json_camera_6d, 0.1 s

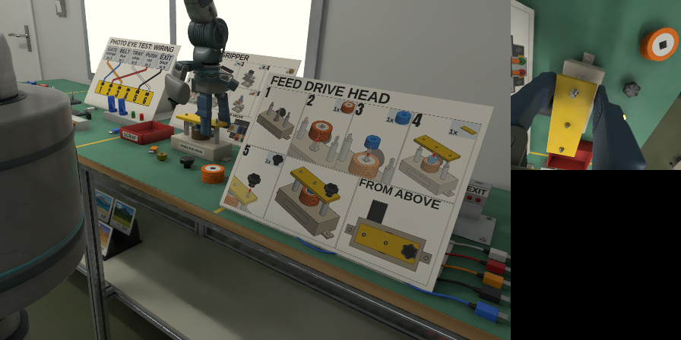R -130 -107 1009, -6 93 37, -59 27 -76, 61. Base. Camera 364, 6 -93 -37
{"arm": {"position": [-0.130, -0.107, 1.009], "rotation": [0.804, 0.264, -0.533, -0.592, 0.268, -0.760], "gripper": 0.061}, "base": [0.000, 0.000, 0.000]}

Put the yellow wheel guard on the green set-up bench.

{"arm": {"position": [-0.129, -0.107, 1.011], "rotation": [0.804, 0.264, -0.533, -0.592, 0.260, -0.763], "gripper": 0.060}, "base": [0.000, 0.000, 0.000]}
